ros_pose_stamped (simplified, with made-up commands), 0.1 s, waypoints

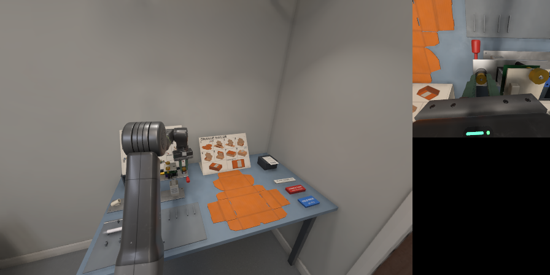R 537 -394 195, 0 0 -100, 31 95 1, 23. Camera -96 -60 707, 71 -58 -40, -63 -78 0
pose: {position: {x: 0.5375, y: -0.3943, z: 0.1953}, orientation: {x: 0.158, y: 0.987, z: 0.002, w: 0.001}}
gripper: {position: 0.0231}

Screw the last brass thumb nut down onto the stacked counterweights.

pose: {position: {x: 0.5380, y: -0.3947, z: 0.1959}, orientation: {x: 0.152, y: 0.988, z: 0.003, w: 0.001}}
gripper: {position: 0.0311}
